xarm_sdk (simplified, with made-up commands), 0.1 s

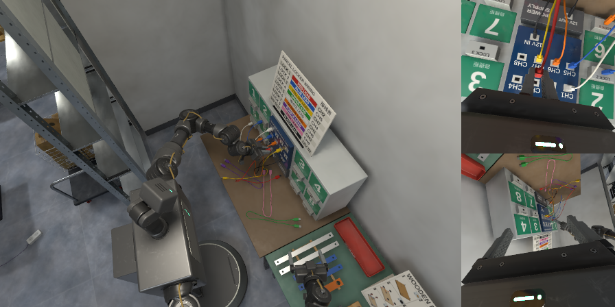R 541 -171 399, 18 80 -57, -98 22 0, 110. L 568 391 309, 76 10 -64, -13 99 0, 15. Base. Camera 308 -339 1643, 5 50 -86, 96 -26 -10
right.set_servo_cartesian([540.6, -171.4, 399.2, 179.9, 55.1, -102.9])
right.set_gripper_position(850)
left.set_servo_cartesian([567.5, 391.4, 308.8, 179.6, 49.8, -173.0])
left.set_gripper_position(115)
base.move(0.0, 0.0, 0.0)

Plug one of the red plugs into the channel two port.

right.set_servo_cartesian([540.8, -171.3, 399.1, 179.9, 55.1, -102.8])
left.set_servo_cartesian([575.3, 420.8, 317.9, 179.7, 45.6, -171.7])
left.set_gripper_position(0)
